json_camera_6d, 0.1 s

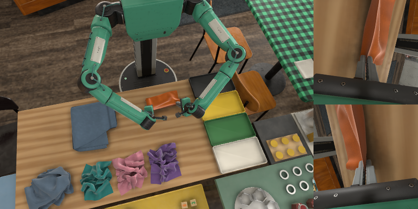R -33 33 1370, 8 -30 95, 16 95 28, 4. L 139 -5 1395, -43 -20 88, -17 -94 -29, 4. Base. Camera 1293, 3 -41 -91
{"right": {"position": [-0.033, 0.033, 1.370], "rotation": [0.983, -0.133, -0.124, 0.163, 0.946, 0.281], "gripper": 0.004}, "left": {"position": [0.139, -0.005, 1.395], "rotation": [-0.890, 0.269, -0.369, -0.165, -0.943, -0.289], "gripper": 0.004}, "base": [0.000, 0.000, 0.000]}

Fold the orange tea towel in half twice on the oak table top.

{"right": {"position": [-0.034, 0.036, 1.370], "rotation": [0.984, -0.129, -0.125, 0.162, 0.941, 0.298], "gripper": 0.004}, "left": {"position": [0.140, -0.003, 1.394], "rotation": [-0.893, 0.267, -0.363, -0.157, -0.939, -0.306], "gripper": 0.004}, "base": [0.000, 0.000, 0.000]}
